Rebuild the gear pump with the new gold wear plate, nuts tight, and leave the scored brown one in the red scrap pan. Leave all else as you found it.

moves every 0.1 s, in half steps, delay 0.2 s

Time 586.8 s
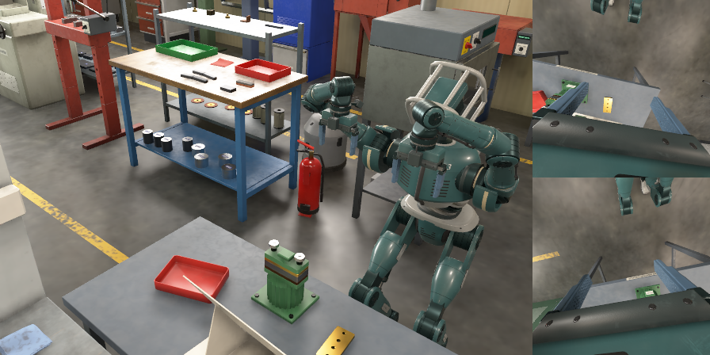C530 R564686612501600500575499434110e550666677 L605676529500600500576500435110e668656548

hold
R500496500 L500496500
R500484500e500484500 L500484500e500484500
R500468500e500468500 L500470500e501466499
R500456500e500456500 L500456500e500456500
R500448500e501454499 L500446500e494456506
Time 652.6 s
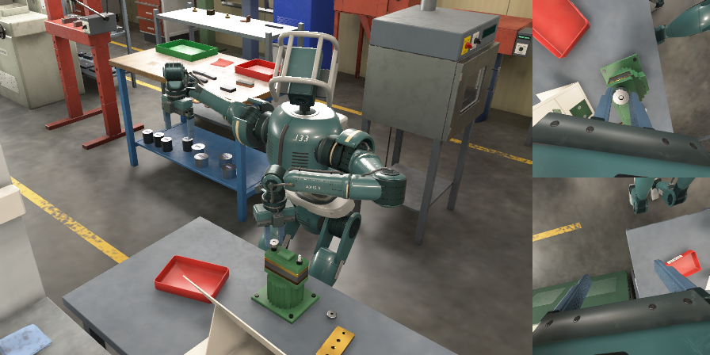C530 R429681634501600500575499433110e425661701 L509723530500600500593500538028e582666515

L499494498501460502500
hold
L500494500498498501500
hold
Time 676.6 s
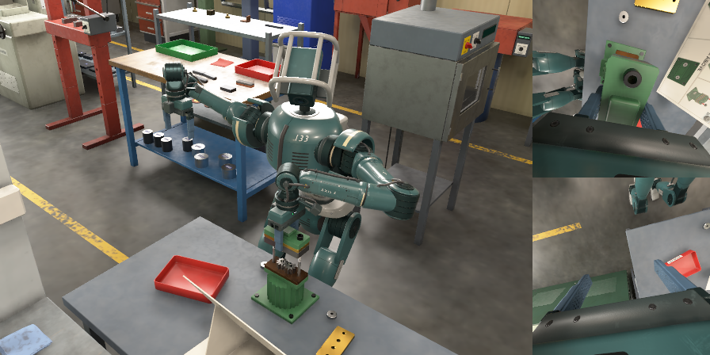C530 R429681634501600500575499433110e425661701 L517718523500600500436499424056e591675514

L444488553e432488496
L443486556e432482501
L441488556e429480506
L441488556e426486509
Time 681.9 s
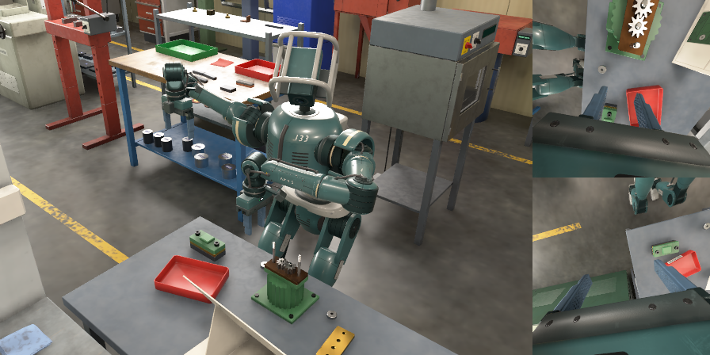C530 R429681634501600500575499433110e425661701 L497719541499600499435499424048e567672514

L556512447e568508504
L534522465
L516528483
L507528494
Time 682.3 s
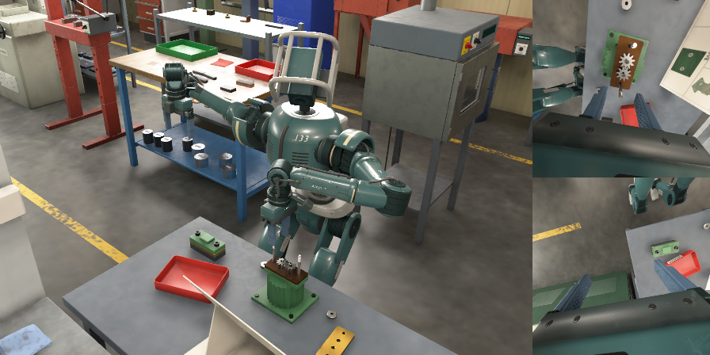C530 R429681634501600500575499433110e425661701 L513718526499600500435499424048e586673514

L502520499
L500510500
hold
hold
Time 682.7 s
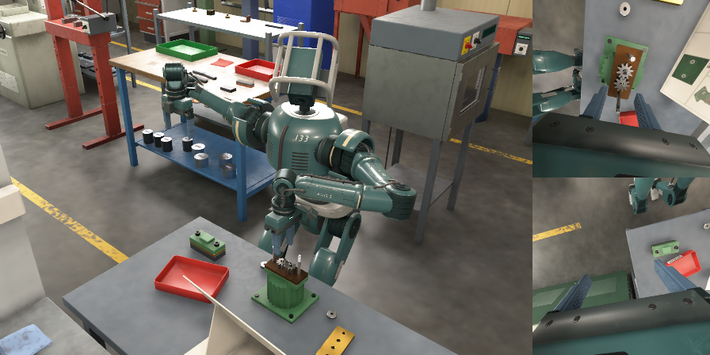C530 R429681634501600500575499433110e425661701 L515723524500600499435499424048e589676514

hold
hold
hold
L498502499
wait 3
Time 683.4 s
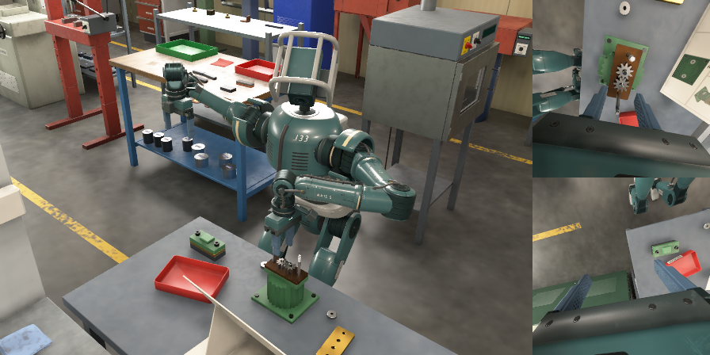C530 R429681634501600500575499433110e425661701 L515724524500600499435499424048e589676514

L500508500500486500500
L500518500502470499500
L500526500502460499500
L499530498500458500500
L500538500500472500500
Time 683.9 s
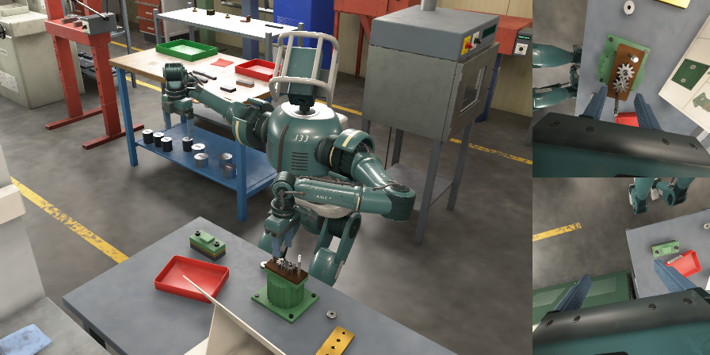C530 R429681634501600500575499433110e425661701 L515726524500600500444500417048e589677514

L500546500
L500546500
L500536500500500500460
L500520500500500500460
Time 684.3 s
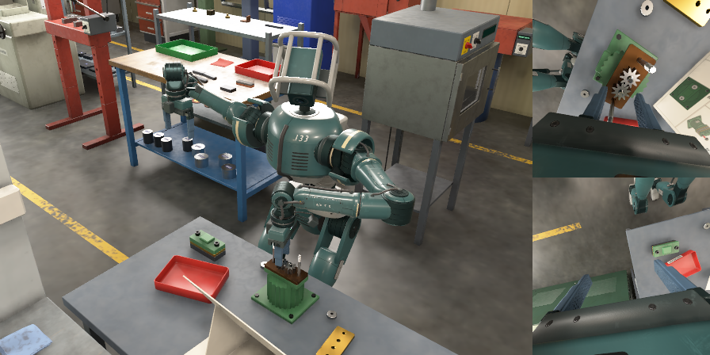C530 R429681634501600500575499433110e425661701 L515734524500600500462500408048e589680513

L500506500500500500460
L500500500498500501461
hold
hold
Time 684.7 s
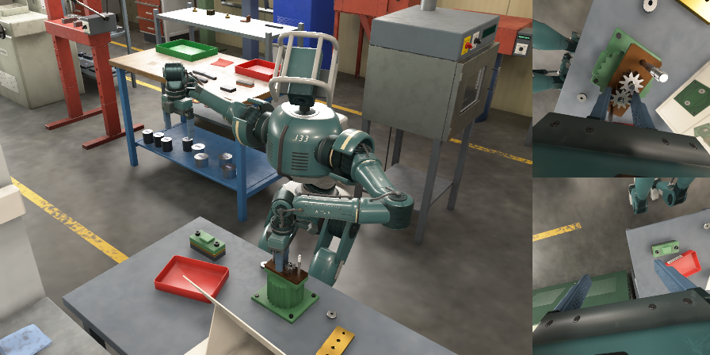C530 R429681634501600500575499433110e425661701 L515739524500600500462500408034e589682513

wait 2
L500488500
L500474500e504480501
L500454500e502474501
L500440500
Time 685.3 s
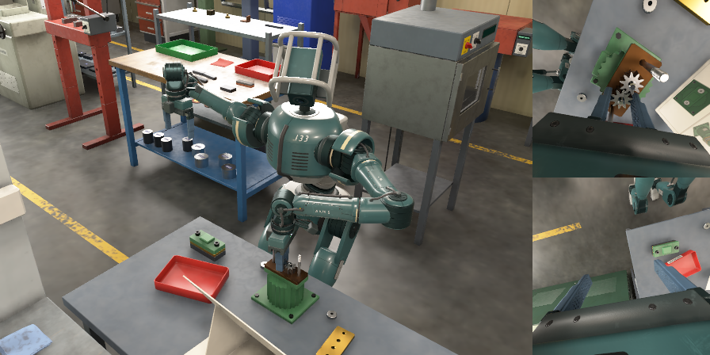C530 R429681634501600500575499433110e425661701 L515738524500600500462500408033e589682513

L500432500
L500434500
L500446500
L500464500
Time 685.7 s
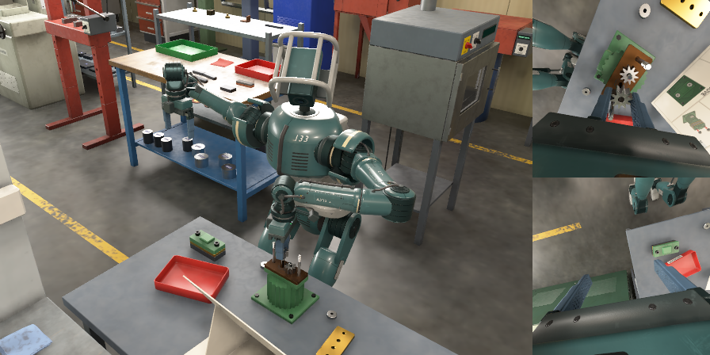C530 R429681634501600500575499433110e425661701 L515726524500600499462499408033e589677514

L500482500
hold
hold
hold
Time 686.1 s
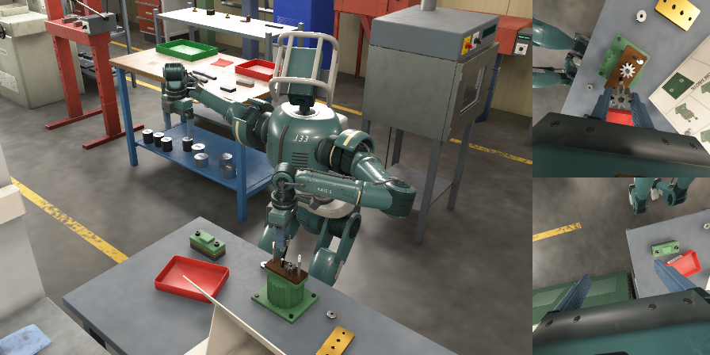C530 R429681634501600500575499433110e425661701 L515718524500600500462499408033e588674514

L492500517500502500500
L482498538500506500500
L467498568500512500500
L455504590500514500500e431482499
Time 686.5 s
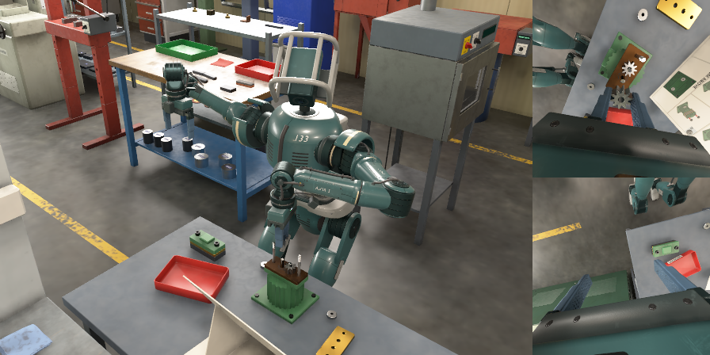C530 R429681634501600500575499433110e425661701 L514718526500600500461500408033e588674514

L449524600500516500500
L449548600502518499500
L458576585502518499500
L463596573501518502500
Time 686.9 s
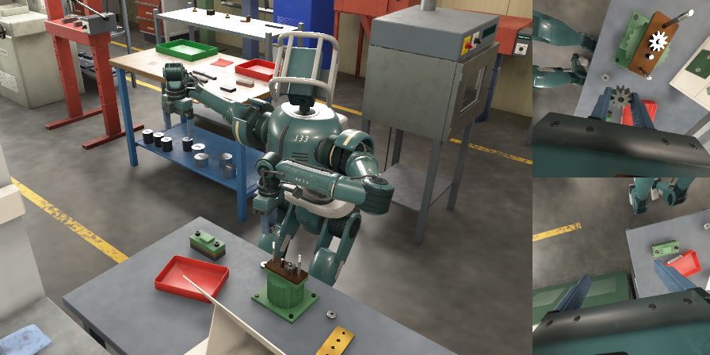C530 R429681634501600500575499433110e425661701 L504721545500600499451499413033e574671513

L467606566501518502500
L469610559501518502500e435552514
Re500498500 L475614544501514502500e446556515
L483614528501508502500e465558514
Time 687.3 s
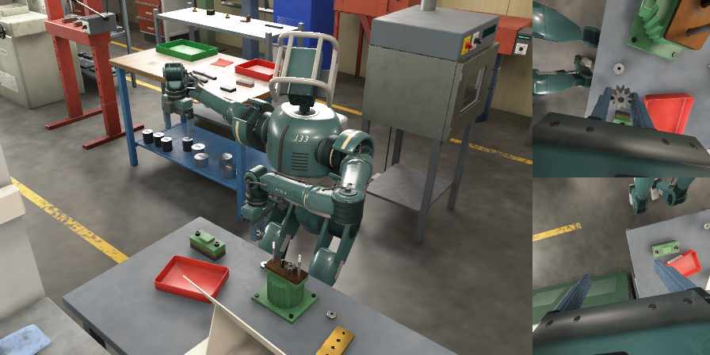C530 R429681634501600500575499433110e425661701 L496742561500600500440500420033e556680515

L491598513e480556512
L499574502e495540505
L500548500500500500500e501526502
L502530499
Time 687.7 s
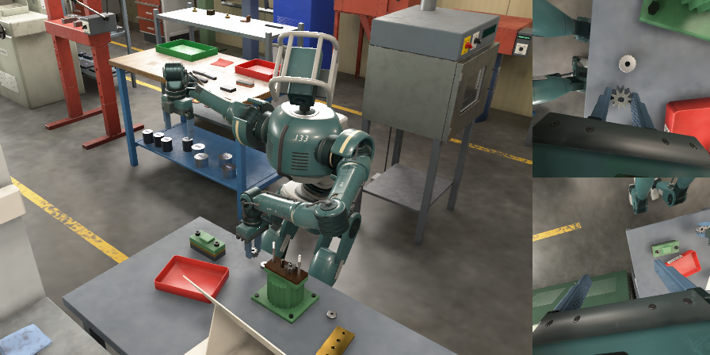C530 R429681634501600500575499433110e425661701 L492764566500600500435500424033e548692518

L499514498
L499504498
hold
hold
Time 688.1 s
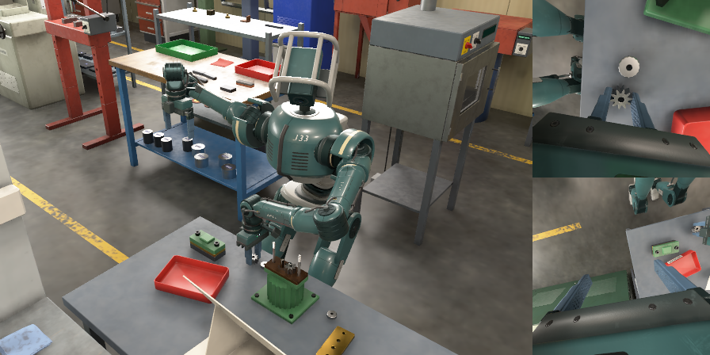C530 R429681634501600500575499433110e425661701 L493769566500600500435500424033e547696518

L499504498500500500515
hold
hold
hold
hold
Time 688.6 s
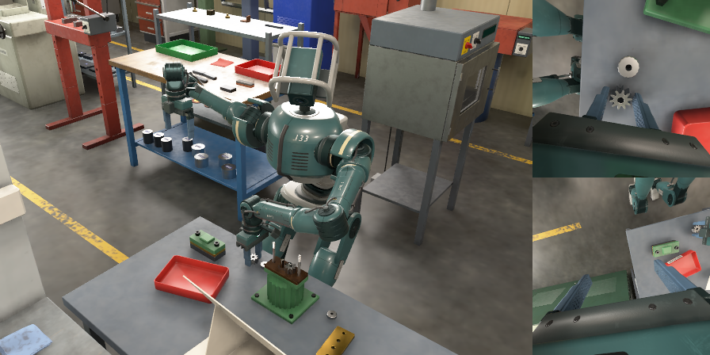C530 R429681634501600500575499433110e425661701 L492770566500600500435500424047e547696519

hold
L502490499
L500474500
L500448500
L501422498
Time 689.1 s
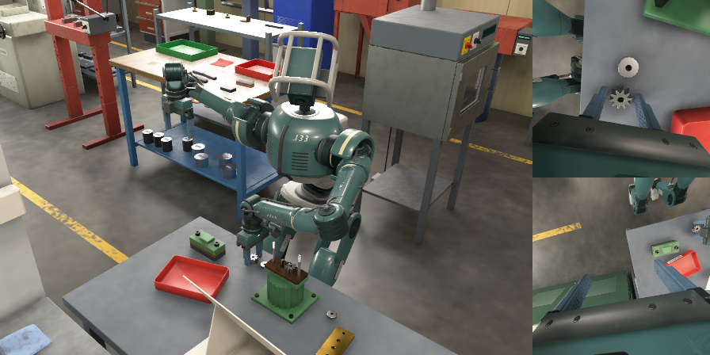C530 R429681634501600500575499433110e425661701 L493768566500600500435500424048e547696518

L507406488
L515396471
L523394456e551440483
L528396446e562442484
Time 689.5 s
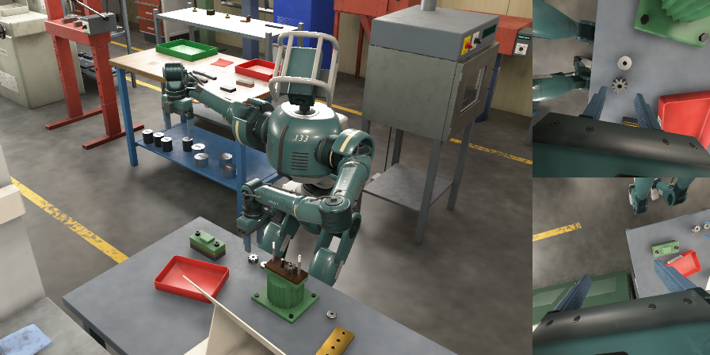C530 R429681634501600500575499433110e425661701 L494751564500600500435500424048e550688517

L533402441e566448490
L536410438
L539424431
L544442421
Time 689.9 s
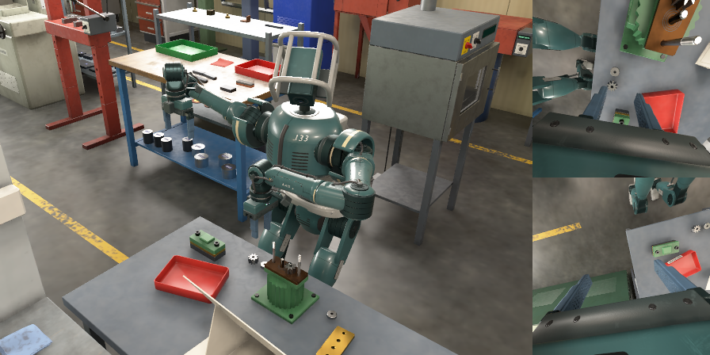C530 R429681634501600500575499433110e425661701 L500729553499600500435500424048e563676514

L550464411
L556482405
L555496408
L548506420e567508508
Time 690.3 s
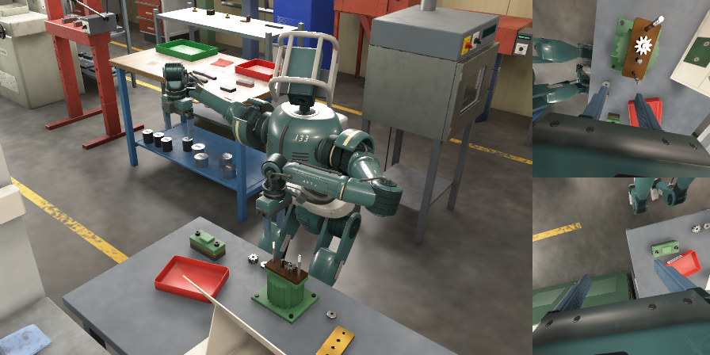C530 R429681634501600500575499433110e425661701 L510718535499600500435500424048e579673513

L535520440
L519542465
L508566485
L503582495
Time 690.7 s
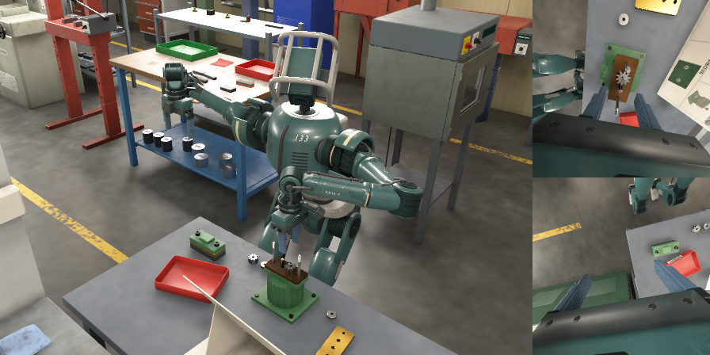C530 R429681634501600500575499433110e425661701 L520720520500600500435500424048e593675515

L501576498
L500556500
L499532502500500500460
L499512502500500500460
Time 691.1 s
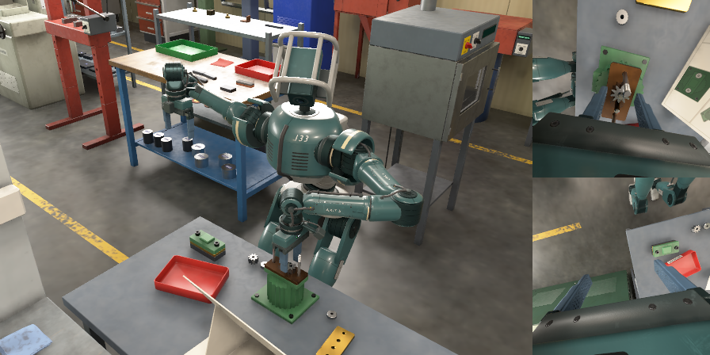C530 R429681634501600500575499433110e425661701 L521736519500600500435500424048e595681515

L500502500500500500460
L500500500500500500460
hold
hold
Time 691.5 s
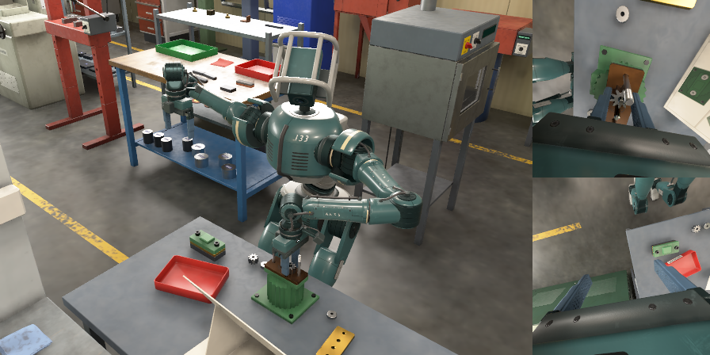C530 R429681634501600500575499433110e425661701 L521739519500600500435500424034e595683515

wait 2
L500488500
L500474500
L500454500
L500440500e502472501
L500432500
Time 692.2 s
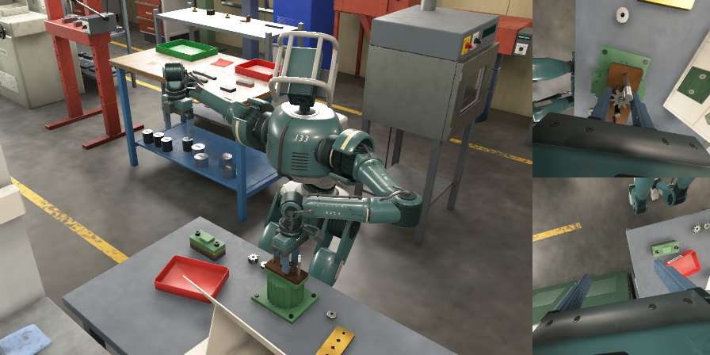C530 R429681634501600500575499433110e425661701 L521737519500600500435500424033e595682515

L500432500
L500446500
L502464499
L500482500
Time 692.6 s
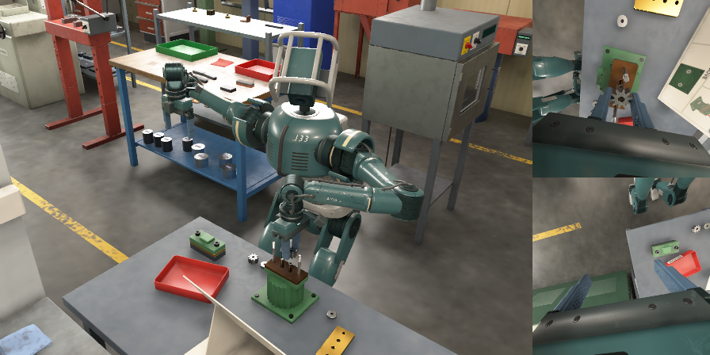C530 R429681634501600500575499433110e425661701 L521723519500600500435500424033e595677515

hold
hold
hold
L491500513
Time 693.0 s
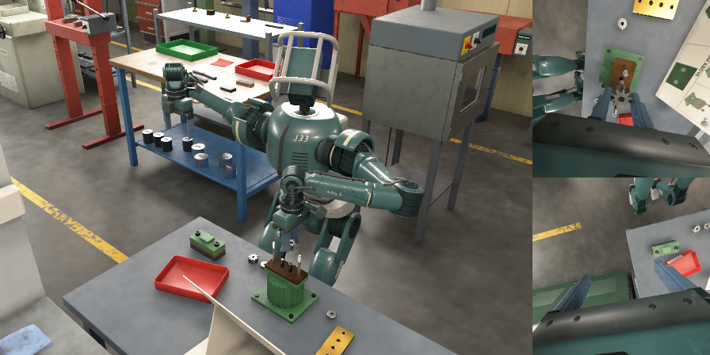C530 R429681634501600500575499433110e425661701 L521718519500600500435500424033e594675515

L480498531
L463498552
L450498572
L440500588e424480495
